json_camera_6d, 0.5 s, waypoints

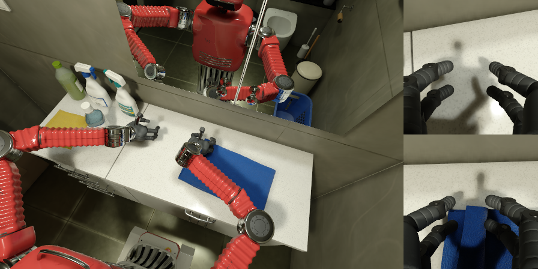R 16 28 977, 29 -20 94, 92 32 -22, 37, tips 18 -27 146, 18 27 147, -18 26 146, -18 -26 147. L -243 -32 988, 36 -16 92, 83 50 -23, 45, tips 19 31 147, 18 -30 147, -18 -31 146, -18 31 146. Camera 922, 5 -49 -87
{"right": {"position": [0.016, 0.028, 0.977], "rotation": [0.256, -0.926, -0.278, 0.923, 0.320, -0.215], "gripper": 0.037, "thumb": [0.018, -0.027, 0.146], "index": [0.018, 0.027, 0.147], "middle": [-0.018, 0.026, 0.146], "ring": [-0.018, -0.026, 0.147]}, "left": {"position": [-0.243, -0.032, 0.988], "rotation": [0.421, -0.850, -0.316, 0.834, 0.500, -0.234], "gripper": 0.045, "thumb": [0.019, 0.031, 0.147], "index": [0.018, -0.030, 0.147], "middle": [-0.018, -0.031, 0.146], "ring": [-0.018, 0.031, 0.146]}}

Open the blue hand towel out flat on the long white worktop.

{"right": {"position": [0.015, 0.038, 0.994], "rotation": [0.254, -0.927, -0.275, 0.922, 0.317, -0.220], "gripper": 0.029, "thumb": [0.018, -0.022, 0.145], "index": [0.018, 0.019, 0.145], "middle": [-0.018, 0.020, 0.145], "ring": [-0.018, -0.019, 0.145]}, "left": {"position": [-0.243, -0.032, 0.989], "rotation": [0.421, -0.850, -0.316, 0.834, 0.500, -0.234], "gripper": 0.045, "thumb": [0.019, 0.030, 0.147], "index": [0.018, -0.030, 0.147], "middle": [-0.018, -0.031, 0.146], "ring": [-0.018, 0.030, 0.146]}}
